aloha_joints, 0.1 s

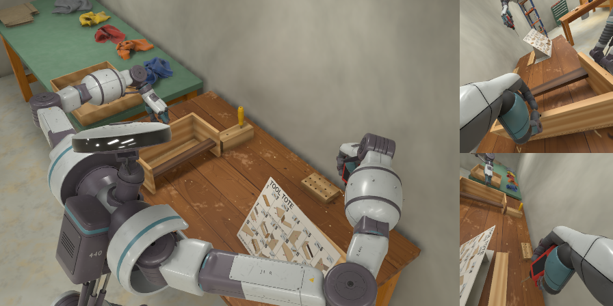R joints 126 62 -90 97 110 -63 -21, 747 -278 422, 3 2 -100, 57 82 3, 31, tips -1 31 149, 32 76 152, 8 89 155. L joints 52 83 -34 80 127 -78 -88, 574 631 185, 3 -7 -100, -27 96 -8, 0, tips 24 -45 133, 27 -69 136, 9 -55 83. Torso joints 467. Base. Camera -249 -894 1500, 47 58 -66, 77 -64 -1
[0.902, 1.453, -0.592, 1.404, 2.215, -1.357, -1.531, 0.00, 0.024, -0.045, 0.133, 0.027, -0.069, 0.136, 0.009, -0.055, 0.083, 2.197, 1.075, -1.567, 1.691, 1.914, -1.093, -0.375, 0.26, -0.001, 0.031, 0.149, 0.032, 0.076, 0.152, 0.008, 0.089, 0.155, 0.467, 0.000, 0.000, 0.000]

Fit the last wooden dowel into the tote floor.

[0.892, 1.451, -0.594, 1.401, 2.217, -1.348, -1.542, 0.00, 0.025, -0.048, 0.132, 0.028, -0.066, 0.134, 0.009, -0.055, 0.083, 2.198, 1.075, -1.566, 1.692, 1.913, -1.094, -0.374, 0.13, 0.016, 0.075, 0.135, 0.030, 0.056, 0.144, 0.007, 0.067, 0.146, 0.468, 0.000, 0.000, 0.000]
